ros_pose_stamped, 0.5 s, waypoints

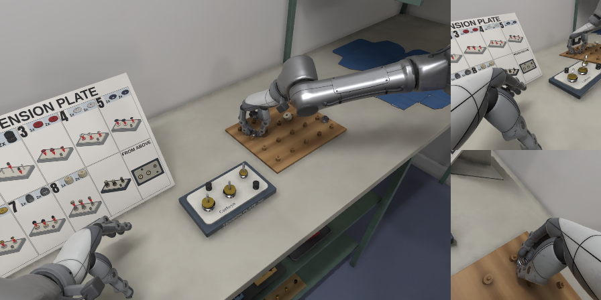R 667 -358 24, 0 0 -100, 95 31 0, 16, tips 16 33 134, 26 66 135, 7 66 135, -11 44 65. L 532 127 78, -6 -45 -89, -91 40 -15, 104, tips 9 10 133, 25 -112 135, 6 -113 135, -11 -113 131. Base. Camera 189 160 601, 56 -47 -68, -67 -74 -4
right_pose: {position: {x: 0.6668, y: -0.3576, z: 0.0242}, orientation: {x: 0.588, y: 0.809, z: 0.002, w: 0.001}}
right_gripper: {position: 0.0163}
right_thumb: {thumb_x: 0.0157, thumb_y: 0.0334, thumb_z: 0.1342}
right_index: {index_x: 0.0261, index_y: 0.0659, index_z: 0.1355}
right_middle: {middle_x: 0.0067, middle_y: 0.0660, middle_z: 0.1351}
right_ring: {ring_x: -0.0105, ring_y: 0.0436, ring_z: 0.0647}
left_pose: {position: {x: 0.5321, y: 0.1267, z: 0.0782}, orientation: {x: 0.517, y: -0.823, z: 0.182, w: 0.150}}
left_gripper: {position: 0.1037}
left_thumb: {thumb_x: 0.0088, thumb_y: 0.0099, thumb_z: 0.1331}
left_index: {index_x: 0.0249, index_y: -0.1125, index_z: 0.1348}
left_middle: {middle_x: 0.0065, middle_y: -0.1126, middle_z: 0.1353}
left_ring: {ring_x: -0.0114, ring_y: -0.1133, ring_z: 0.1313}
base: {forward: 0.0000, left: 0.0000, turn_left: 0.000}

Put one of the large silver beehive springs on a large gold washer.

right_pose: {position: {x: 0.6660, y: -0.3580, z: 0.0349}, orientation: {x: 0.588, y: 0.809, z: 0.002, w: 0.001}}
right_gripper: {position: 0.0017}
right_thumb: {thumb_x: 0.0165, thumb_y: 0.0399, thumb_z: 0.1321}
right_index: {index_x: 0.0249, index_y: 0.0634, index_z: 0.1349}
right_middle: {middle_x: 0.0066, middle_y: 0.0637, middle_z: 0.1341}
right_ring: {ring_x: -0.0105, ring_y: 0.0444, ring_z: 0.0637}
left_pose: {position: {x: 0.5322, y: 0.1265, z: 0.0781}, orientation: {x: 0.517, y: -0.823, z: 0.182, w: 0.150}}
